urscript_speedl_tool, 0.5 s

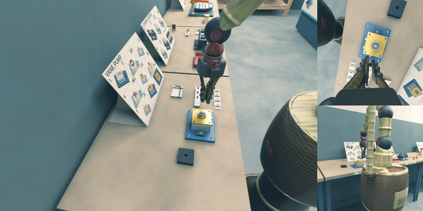R 175 494 588, -1 100 1, -99 -1 -11, 7. Camera 613, -3 67 74, 100 4 0

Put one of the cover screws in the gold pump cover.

speedl(in_tool([0.169, 0.007, -0.027, 0.00, 0.00, -0.73]), a=5)
rq_move(255)
